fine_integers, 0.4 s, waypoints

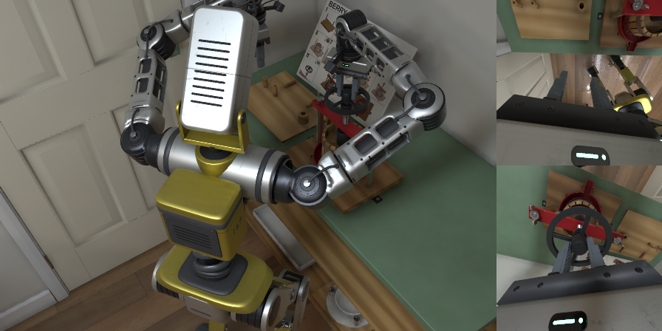R 425 -194 297, 0 0 -100, 7 100 0, 29. L 460 84 332, 0 0 -100, -72 -69 0, 44. Base. Camera -671 -473 1198, 61 34 -72, 40 -91 -9
42519,-19384,29739,-1132,-31349,-13,2930,46047,8408,33173,28853,-12353,-33,4374,0,0,0

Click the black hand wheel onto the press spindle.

42508,-19336,28510,-1135,-31358,14,1931,46046,8401,33172,28855,-12353,-34,4374,0,4,1
